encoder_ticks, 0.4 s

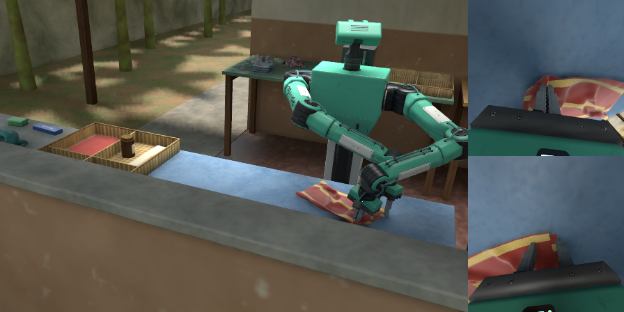R joints 90 -20 -108 63 99 -75 113, 510 250 14, -2 -3 -100, 51 86 -3, 37. L joints 84 35 -96 80 104 -82 -162, 630 177 26, -24 -19 -95, -38 -88 27, 2. Torso joints 553. Base. Camera 2111 306 903, -84 -35 -41, -40 92 2
3069,1820,816,2763,3171,1189,3329,37,2999,2442,959,2956,3232,1110,208,2,553,0,0,2048

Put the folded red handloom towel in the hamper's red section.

3068,1826,814,2777,3168,1194,3336,45,2999,2442,960,2955,3233,1109,207,3,553,0,0,2048
